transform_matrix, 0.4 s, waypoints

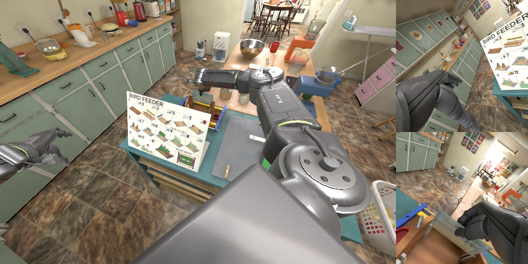R 661 -450 146, 15 4 -99, 55 -83 5, 0, tips 13 35 105, 20 45 105, 6 45 105, -8 36 47, -18 35 43. L 533 172 276, 25 -7 -97, -93 25 -26, 81, tips 13 10 103, 18 -89 104, 3 -90 105, -11 -90 102, -24 -88 86. Base. Head -35 52. Camera 116 -44 640, 50 -35 -79, -57 -82 0
right matrix: 0.822 0.549 0.152 0.661 0.549 -0.835 0.044 -0.450 0.151 0.048 -0.987 0.146; gripper: 0.000; thumb: 0.013 0.035 0.105; index: 0.020 0.045 0.105; middle: 0.006 0.045 0.105; ring: -0.008 0.036 0.047; little: -0.018 0.035 0.043
left matrix: -0.259 -0.933 0.250 0.533 -0.966 0.251 -0.065 0.172 -0.002 -0.259 -0.966 0.276; gripper: 0.081; thumb: 0.013 0.010 0.103; index: 0.018 -0.089 0.104; middle: 0.003 -0.090 0.105; ring: -0.011 -0.090 0.102; little: -0.024 -0.088 0.086
base: 0.000 0.000 0.000
head: -0.611 0.907

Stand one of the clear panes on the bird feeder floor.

right matrix: 0.823 0.549 0.146 0.661 0.550 -0.834 0.037 -0.449 0.142 0.050 -0.989 0.137; thumb: 0.014 0.053 0.098; index: 0.018 0.036 0.101; middle: 0.005 0.036 0.100; ring: -0.009 0.035 0.047; little: -0.017 0.034 0.044
left matrix: -0.259 -0.933 0.250 0.533 -0.966 0.250 -0.066 0.172 -0.001 -0.259 -0.966 0.276
